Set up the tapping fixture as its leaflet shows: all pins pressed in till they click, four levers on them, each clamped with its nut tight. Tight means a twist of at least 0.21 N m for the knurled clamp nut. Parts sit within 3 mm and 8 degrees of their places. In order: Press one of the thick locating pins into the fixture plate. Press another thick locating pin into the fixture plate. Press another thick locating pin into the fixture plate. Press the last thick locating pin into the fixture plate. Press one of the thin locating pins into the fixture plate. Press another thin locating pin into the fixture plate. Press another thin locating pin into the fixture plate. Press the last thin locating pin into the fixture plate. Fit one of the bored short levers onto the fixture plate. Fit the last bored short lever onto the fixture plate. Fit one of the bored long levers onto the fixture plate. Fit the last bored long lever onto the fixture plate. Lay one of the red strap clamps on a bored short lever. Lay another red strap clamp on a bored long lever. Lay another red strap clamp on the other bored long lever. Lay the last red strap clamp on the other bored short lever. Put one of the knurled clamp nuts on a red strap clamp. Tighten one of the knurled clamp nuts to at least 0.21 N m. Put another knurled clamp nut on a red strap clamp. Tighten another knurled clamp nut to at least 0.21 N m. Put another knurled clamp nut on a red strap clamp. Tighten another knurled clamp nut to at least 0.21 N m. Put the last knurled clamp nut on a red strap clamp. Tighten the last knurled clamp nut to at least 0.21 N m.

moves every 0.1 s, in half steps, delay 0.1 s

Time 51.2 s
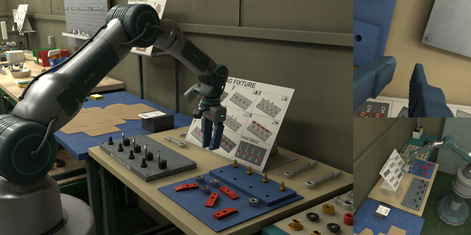C515 R526614575494599509445489583024e471506507

R581502452
R564504463
R541510475
R526514485
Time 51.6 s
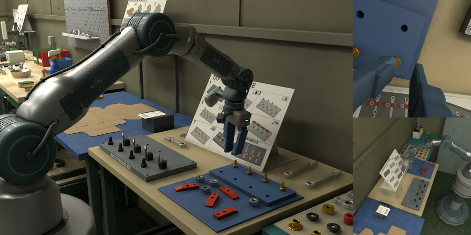C515 R543615566493599510446488583024e481511502

R512510492
hold
hold
hold
